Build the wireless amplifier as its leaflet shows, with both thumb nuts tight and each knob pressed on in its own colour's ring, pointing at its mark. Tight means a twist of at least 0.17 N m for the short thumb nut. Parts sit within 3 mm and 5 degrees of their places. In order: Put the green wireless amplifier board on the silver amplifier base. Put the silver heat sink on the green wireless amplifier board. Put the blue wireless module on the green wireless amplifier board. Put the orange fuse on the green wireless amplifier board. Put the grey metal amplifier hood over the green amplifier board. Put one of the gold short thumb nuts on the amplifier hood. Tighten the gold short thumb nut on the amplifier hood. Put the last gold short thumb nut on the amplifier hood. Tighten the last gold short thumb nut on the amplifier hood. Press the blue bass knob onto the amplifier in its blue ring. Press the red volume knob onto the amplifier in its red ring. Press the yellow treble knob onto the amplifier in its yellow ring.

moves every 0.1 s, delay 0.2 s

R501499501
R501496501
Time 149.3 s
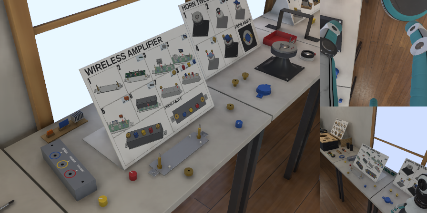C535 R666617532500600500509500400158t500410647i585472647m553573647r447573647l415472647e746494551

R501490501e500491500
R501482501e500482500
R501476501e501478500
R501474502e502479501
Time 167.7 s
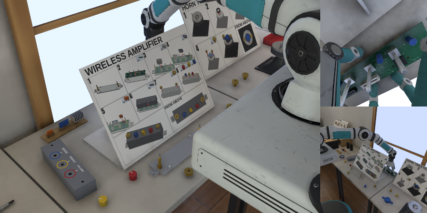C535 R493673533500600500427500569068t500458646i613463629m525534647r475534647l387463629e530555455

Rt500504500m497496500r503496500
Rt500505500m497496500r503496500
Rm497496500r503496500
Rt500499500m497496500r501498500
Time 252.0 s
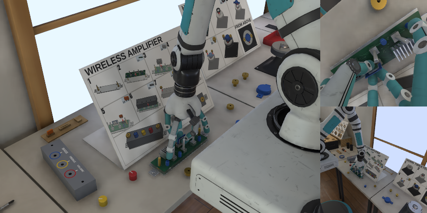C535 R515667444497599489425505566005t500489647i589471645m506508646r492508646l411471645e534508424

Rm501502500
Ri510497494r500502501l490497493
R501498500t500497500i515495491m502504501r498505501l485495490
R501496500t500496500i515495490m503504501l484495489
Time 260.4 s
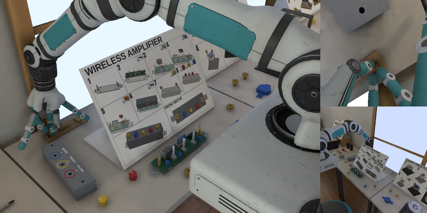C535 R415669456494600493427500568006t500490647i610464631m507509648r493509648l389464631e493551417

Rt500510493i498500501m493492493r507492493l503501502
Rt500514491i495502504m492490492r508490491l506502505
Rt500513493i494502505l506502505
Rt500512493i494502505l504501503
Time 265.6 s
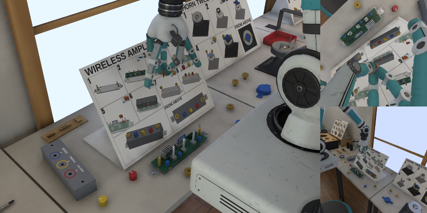C535 R504615451493599492429501571002t500492646i589471645m506507647r494508647l402468641e554487392

R530533503
R528533503
R522536502
R516539500
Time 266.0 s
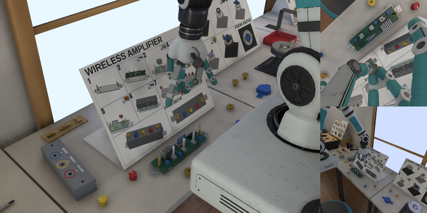C535 R515629453493599492429501570002t500492646i589471645m506507647r494508647l402468641e553490400

R510542499
R505543498
R502539499
R501532499
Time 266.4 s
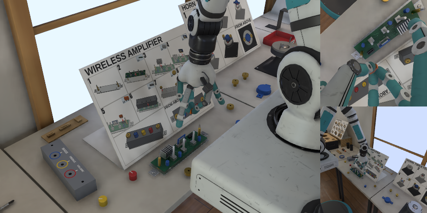C535 R523649453493599491429501571002t500492646i589471645m506507647r494508647l402468641e549496413

R500524499
R500516499
R501508499
hold
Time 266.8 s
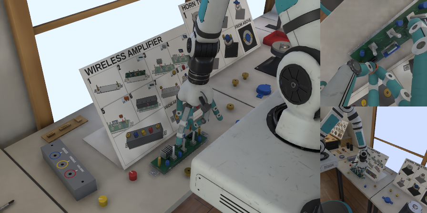C535 R523663453493599492429501571002t500492646i589471645m506507647r494508647l402468641e543504425

hold
R500499500
hold
R500500500500501500500m492488491r506490493
R500501500
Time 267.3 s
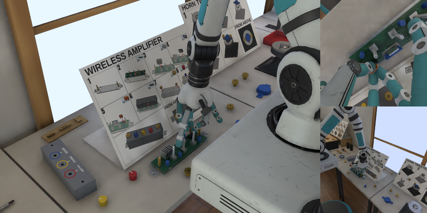C535 R523664453493599492429501571002t500492646i589471645m506507647r494508647l402468641e542506426

R501502500
R501502500
R501502500
hold
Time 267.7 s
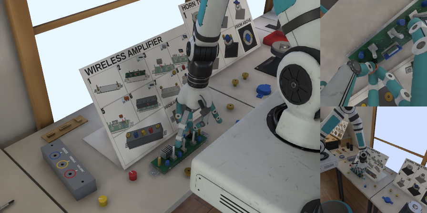C535 R523665453493599492430501571002t500492646i589471645m506507646r494507647l402468641e542507427

hold
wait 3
R500500499
hold
hold
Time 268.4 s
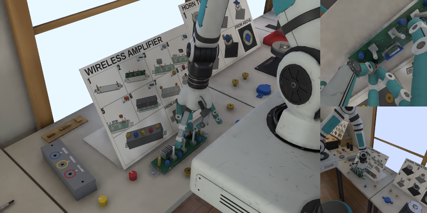C535 R523666453493599492430501571002t500492646i589471645m506507646r494507647l402468641e542507427

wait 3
R501500499
hold
R501500500
R501501500
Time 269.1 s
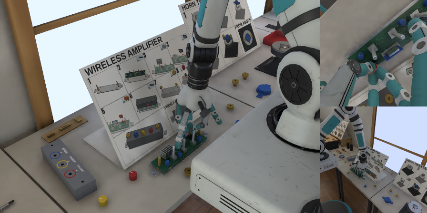C535 R523666453493599492430501571002t500492646i589471645m506507646r494507647l402468641e542507428

hold
R501501500
hold
R501501499
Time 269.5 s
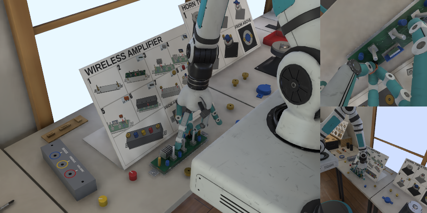C535 R523666453493599492430501571002t500492646i589471645m506507646r494507647l402468641e542508428

R501502499
hold
R501501500
hold
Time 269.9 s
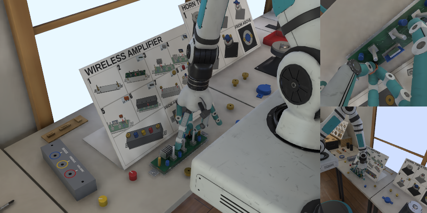C535 R523666453493599492430501571002t500492646i589471645m506507646r494507647l402468641e541508428

hold
Rt500521484i501499499m490483487r510486489l498499498
Rt500524481m488481484r512483486
Rm487480484
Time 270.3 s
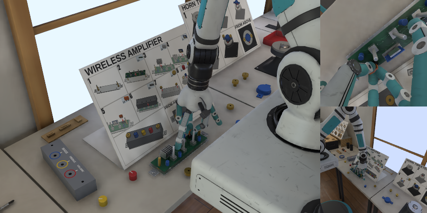C535 R523667453493599492430501571002t500492646i589471645m506507646r494507646l402468641e541508428

R501502499l497499498
Ri499501501
R501502499
R501503499
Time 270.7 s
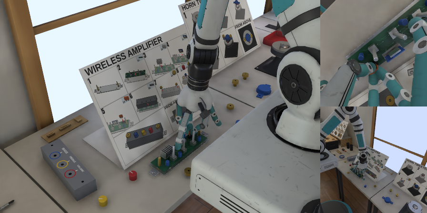C535 R523667453493599492430501571001t500493645i590470644m506507646r494508646l404469643e541508428

hold
R501504499
hold
R501504499
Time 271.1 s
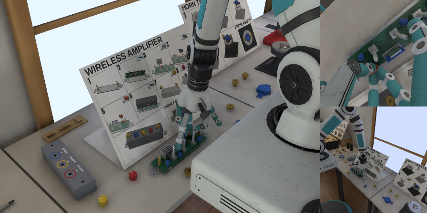C535 R523667453493599492430501571001t500493645i589471645m506507646r494508646l402468642e541508429

R501505499
hold
R501504499
R501504499t500522483m487479483r511482486
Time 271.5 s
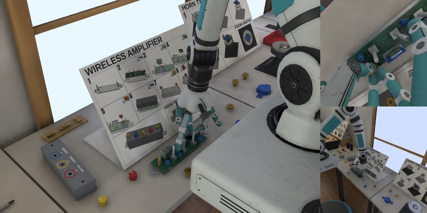C535 R523668453493599492430501571001t500493645i589471645m506507646r494508646l402468641e541509429

hold
hold
R501503499
R501501499
hold
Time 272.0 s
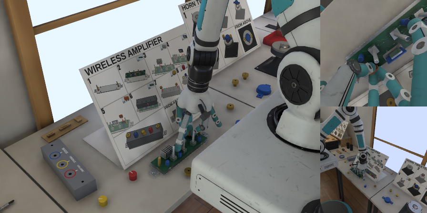C535 R523668453493599492430501571001t500493645i589471645m506507646r494508646l402468641e541509429

R501500500t500517488m490484488r509486490
Rt500506496m496494496r503495497l499500500
Rt500500499m500501500r500501500
R501500499t500500499m500501500
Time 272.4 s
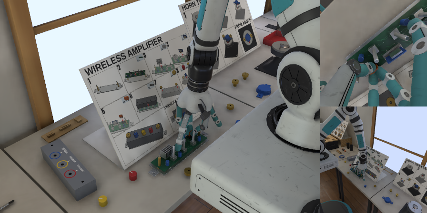C535 R523668453493599492430501571002t500492645i589471645m506507646r494508646l402468641e541509429

Rt500500499m500501500r500501500
Rm500500499r500500499l501500501
Rt500499499m501501499r499501499
Rt500498500l501500501
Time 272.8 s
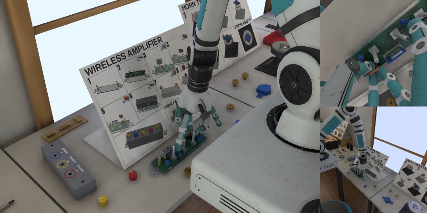C535 R523668453493599492430501571006t500490645i589471645m507509647r493509647l402468641e541509429

Rt500499500
R501495499t500495500i506498497m503504500r497504500l496499497
R501490499t500497501i511496494m502503500r498503500l493498495
R501483500t500493502i515495491m503505501r497505501l491497493
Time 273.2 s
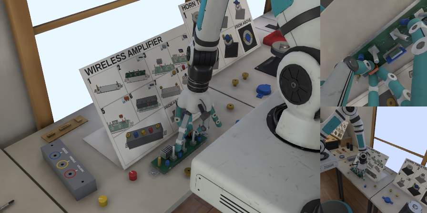C535 R523668453493599492430501571009t500488645i589471645m508510646r492510646l403468642e541509429

R500477500500501500500t500496502i514495491r498503501l488496490
R501471495500504500500t500493501i512496491m503505501r497505501l491497492
R500468491500507500500t500498500i509497493m501502500r499501500l493498494
R498468486501507498500t500495500m502504500r498503500l495499496
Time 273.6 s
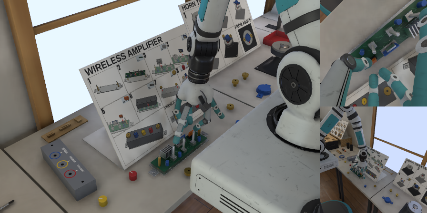C535 R523660453493599492431501572020t500482646i605466636m511514647r489515647l396466637e543504424

R496472484502506497500t500493500i504499496m504505500r496505500l496499497
R497484489501503498500t500490500m505508500r494508500l496499497
R500495496t500489500m507509500r493509500l496499497
Rt500493500m505507500r495507500l496499496
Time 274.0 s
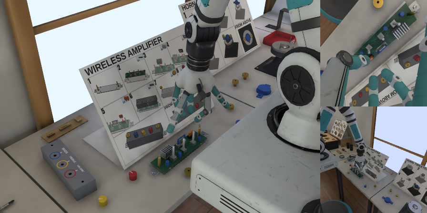C535 R522647447495600495438501579032t500475647i612464630m514519647r486519647l392465634e548495410

R501500501500500500500l496499496
hold
hold
Rm501501500r500501500
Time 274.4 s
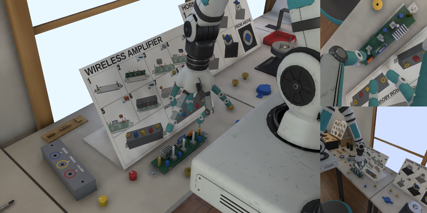C535 R522647447496600495438501579051t500466647i613463629m520527647r480527647l388464630e548494409

R501499500t500492502i496501503m505507502r495507502l504501503
Rt500474506i488504510m515521505r485521505l512504510
Rt500456503i479507515m524534503r475534503l521507515
Rt500454497i477507514m526536498r474536498l523507514
Rt500470495m520527495r480527495
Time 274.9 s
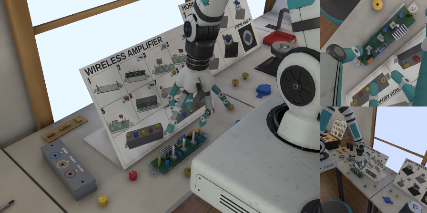C535 R522646447496600495438501579083t500449651i606466635m529540651r471540651l394466635e548494409

Rt500485496i491503504
hold
hold
R497498495500502500500
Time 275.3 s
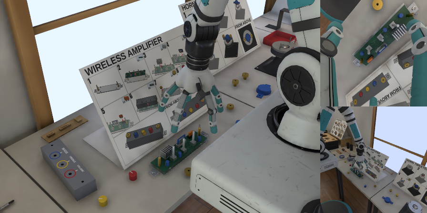C535 R522646447496600495438501579158t500411647i587472646m552572647r448571647l413472646e548494409

R493497491500505499500t500501500l501500501
R488496486501509499500
R483495481501512499500i499500501
R480494476501514499500m499500500r501500500l501501500
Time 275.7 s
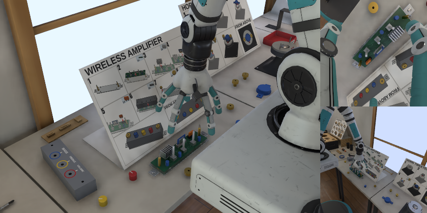C535 R519646444496600495443502582158t500410647i586472646m553572647r447572647l414472647e547493407

R477493474501516499500t500501500i498500500m499499500r501499500l501501500
R476493473500517499500t500504501i494502502m497496502r503496502l505502502
R477493473500517499500t500501500i499500500m500499500r500500499l501500500
R477493474501517498500t500502501i497501501m498497501r502497501l504501501
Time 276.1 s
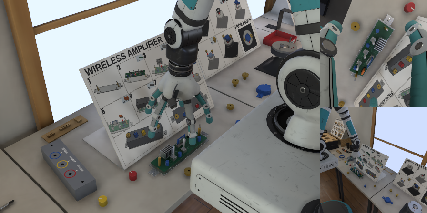C535 R509643433498600498463501593158t500411647i584472647m552572647r448572647l415473647e545491400

R476494474501517498500t500506502i492503503m494492503r505492503l509503503
R474496477500517500500t500499499i502500499m501502499r499501499l498499499
R473497480499517500500t500502500i497501501m498497501r503497501l503501501
R472499483499517500500t500497498i505498497m503504497r497504497l495498497
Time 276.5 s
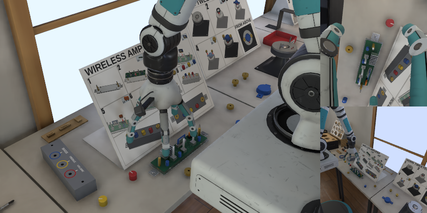C535 R498641422501600500488500599150t500416649i579474649m548566649r451567649l422475649e541491393

R471501485500517501500t500501500i499500500m500499500r500499500l500500499
R471502486500517501500t500507501i491503502m495493502r505492502l509503502
R471502486499516500500t500500499i501500499m501501499r500501499l499500499
R470502486499516501500i502499498
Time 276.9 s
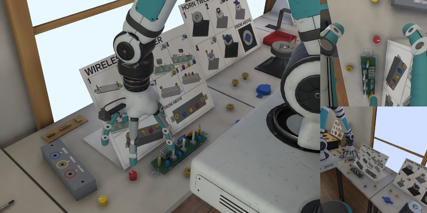C535 R485641414501600500515500599153t500415647i580474648m550568648r450568648l420474648e535492390

R470501487500517501500t500497499r497505498l495499498
R471501487500517501500i502500499m501501499
R471502487500517501500t500501500i500500499r500500499l500500499
R470503490500516500500i499500500m499499500l501500500
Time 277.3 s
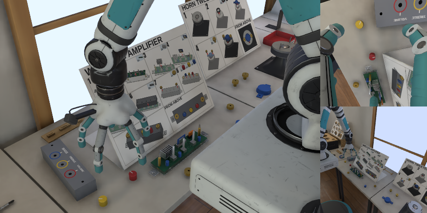C535 R473642409501600500537500593153t500415646i580474647m550568647r451568647l420474647e527496389

R469505495500514500500t500501500i499500500r500499500
R469508502500512501500l501500500
R469510508500510501500t500501500r500499500
R470512511500509501500t500503501i496502501m498497501r503496501l504501501
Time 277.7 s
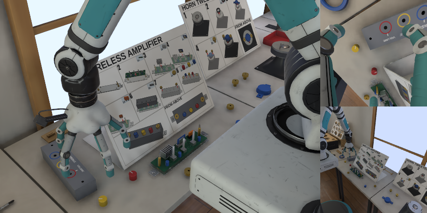C535 R459644404501600500558499581151t500416647i580474647m549568647r451568646l420474647e518501388

R470513513500509501500t500507501i490504502m494492502r507491502l509503502
R470513513500509501500t500499500i500501500m500501500r501500500l499500500
R472514511500508501500t500498499m501502499r498503499l498499499
R477518509500506501500
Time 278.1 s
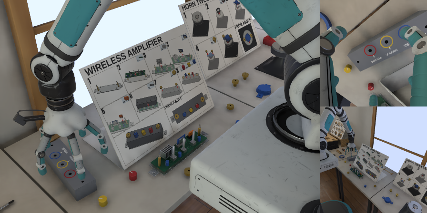C535 R442650409501600500571500570140t500421647i574476648m546563648r455562648l426476648e508509391

R483522507500505501500i502499499r498502499
R491524504
R498524501
R501520500
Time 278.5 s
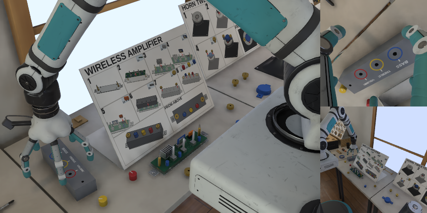C535 R433660413501600499577500563148t500418646i578475647m548567647r452566647l422474647e499520394

R501513500
R501506500
R502501500500500500500
hold
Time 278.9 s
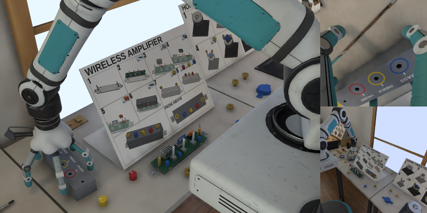C535 R432668413500600500577500563148t500418646i578475646m548567647r452566646l422474647e495526395

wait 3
R502499500t500505500i496501500m499498500r502497500l503501500
R503499501t500506500i495501500m497495500r503496500l506502500
R503499501i495501500m495493500r503496500l504502500
R503499501i495502500m498497500r503496500l504502500
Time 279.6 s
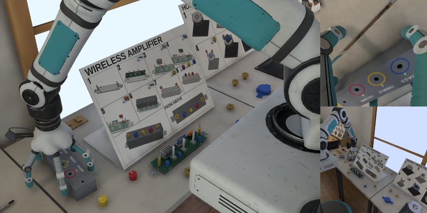C535 R433668413500600500577500563145t500420646i576475647m547566647r453565647l424475647e495526395

Rt500502500i495502500m498497500r503496500l504501500
Rm498497500r503496500l504501500
Rt500504500i496501500r503496500l504501500
Ri495501500m498497500r503496500l504501500
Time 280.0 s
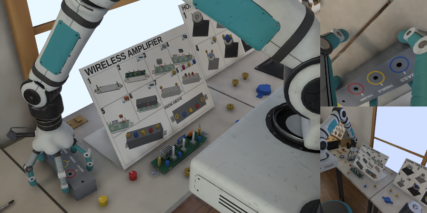C535 R433668414500600500577500563133t500424646i570477646m544560647r456560646l429477647e495526396

Rt500504500i496501500m498497500l504501500
Rt500503500m498497500l503501500
Rt500503500l502501500
Rt500501500i496502500m498498500r503496500l503501500
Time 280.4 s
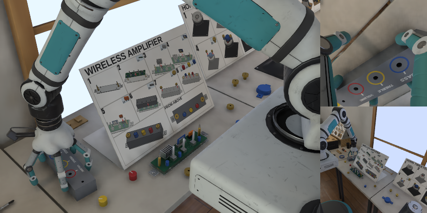C535 R433668414500600500577500563124t500429646i566479646m541557647r459556646l434478647e495526396

Rt500508501i485505500m492489500r509487500l514505500
Rt500502500i500500501m500499500r500499500l501500500
Rt500504500i495502500m497496500r503495500l505502500
Rt500509499i487505499m491488499r509487499l513506499
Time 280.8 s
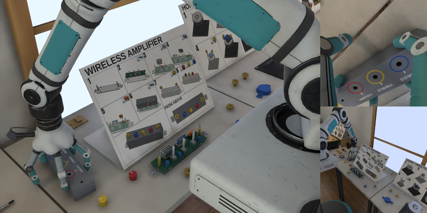C535 R433668414500600500577500563117t500432647i561480646m539553647r462553646l438480647e495526396

Rt500518499i473510496m483477497r517477497l526510497
Rt500517499i475510496m484477497r516477497l525510497
Rt500493500i510501500m504503500r496503500l491501500
Ri518500501m507505500r493505500l484501501
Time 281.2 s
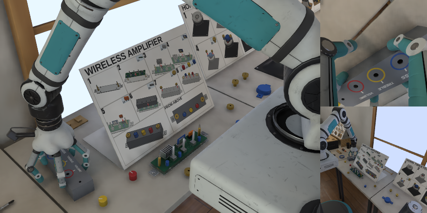C535 R433668414500600500577500563096t500447646i547478646m532548647r468548647l451478646e495526396

Ri522500500m508505499r492506499l480501500
Rt500496500i516502499m506503499r494503499l485502499
Ri508503499m502501499r498501500l490504498
Ri498503500m499499500r501499500l499503499
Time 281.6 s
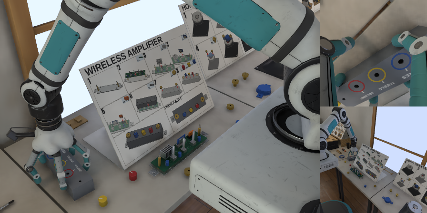C535 R433668414500600500577500563112t500437646i562478647m538552647r462552646l438478647e495526396

Ri494502500r502498500l504502500
Ri493501501m498498501r503498501l506501501
Ri494501500r503497500l506501501
Ri495502501m497498501r503497501l506501501
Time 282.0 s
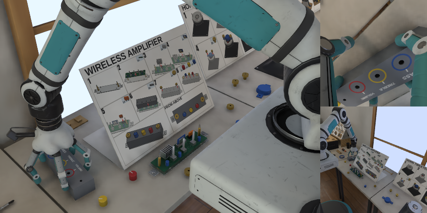C535 R433668414500600500577500563114t500437646i564480646m539553646r461553646l435480646e495526396

Rm498497500r502497500
Rt500499500m500499500r500499500
R502498500t500500501i497502500m499498500r502497500l503501500
R502497500t500507500i488505499m493489499r508489499l512504499
R501495500t500515499i478508497m486480498r514480498l522508497
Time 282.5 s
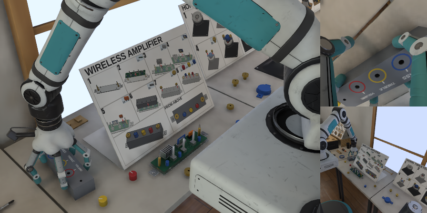C535 R433668414500600500577500563113t500436646i560480647m538553647r462553647l440480647e495526396

R501492500t500517498i475509496m484478497r516477497l524510497
R502490500t500494500i507502500m502501500r497501500l492502500
R502489500i515503501m505503500r494503500l486503501
R501488500i518504501m506504500r493504500l483504501
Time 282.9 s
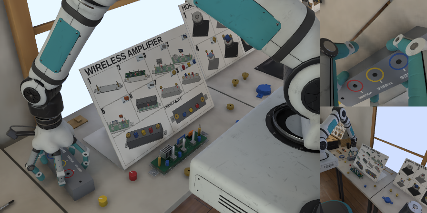C535 R433667414500600500577500563098t500447646i550478646m533549647r467549646l450478646e496525395

R501488500i513502500m505501500r495501500l487503500
R501490500i508502499m503499499l492503499
R501492500i502501499r499498500l497502499
R502495500i496500500m499499500r502499500l504500500
